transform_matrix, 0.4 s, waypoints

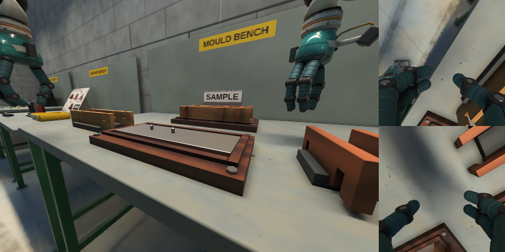R 500 -263 96, 0 1 -100, -53 85 1, 65, tips 0 -42 145, 12 40 147, -12 40 147. L 512 431 105, 0 0 -100, 100 0 0, 31, tips 0 25 146, 12 -24 146, -12 -24 146. Base. Camera 188 3 105, 98 3 -20, 3 -100 0
right matrix: -0.848 -0.530 0.000 0.500 -0.530 0.848 0.009 -0.263 -0.005 0.008 -1.000 0.096; gripper: 0.065; thumb: 0.000 -0.042 0.145; index: 0.012 0.040 0.147; middle: -0.012 0.040 0.147
left matrix: 0.002 1.000 0.003 0.512 1.000 -0.002 -0.004 0.431 -0.004 0.003 -1.000 0.105; gripper: 0.031; thumb: 0.000 0.025 0.146; index: 0.012 -0.024 0.146; middle: -0.012 -0.024 0.146
base: 0.000 0.000 0.000

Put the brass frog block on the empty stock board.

right matrix: -0.916 -0.401 -0.001 0.501 -0.401 0.916 0.006 -0.363 -0.002 0.005 -1.000 0.095
left matrix: 0.002 1.000 0.003 0.512 1.000 -0.002 -0.003 0.430 -0.003 0.003 -1.000 0.106; gripper: 0.032; index: 0.012 -0.024 0.147; middle: -0.012 -0.024 0.147
